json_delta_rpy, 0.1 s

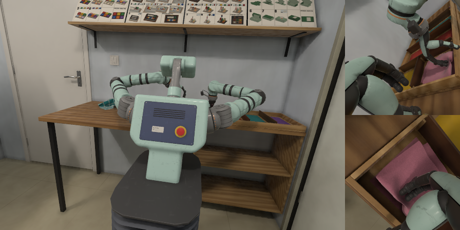R 531 -207 847, -53 1 -85, 85 -1 -53, 61, tips 13 3 105, 18 76 105, 3 76 105. L 523 -3 965, 19 -28 -94, -54 77 -34, 35, tips 13 -15 104, 18 -63 105, 3 -63 106. Base. Camera -645 -107 1158, 95 13 -27, 15 -99 6

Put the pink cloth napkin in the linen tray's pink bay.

{"right": {"position": {"x": -4.1, "y": 0.4, "z": -0.8}, "grip": 0.77}}
